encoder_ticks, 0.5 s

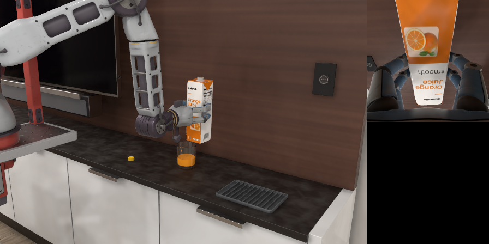R joints -57 60 116 -33 -87 -87, 532 632 260, 0 100 0, -100 0 1, 61, tips 19 -38 146, 18 39 146, -18 39 146, -18 -38 146. Torso joints 401. Base. Camera 1263 -428 572, -58 77 -27, 80 60 0
1399,2728,3368,1672,1063,1055,61,19,-38,146,18,39,146,-18,39,146,-18,-38,146,401,0,0,2048

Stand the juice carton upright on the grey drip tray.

1522,2765,3262,1546,1106,1108,46,19,-14,141,18,7,138,-18,7,138,-18,-4,137,402,0,0,2048
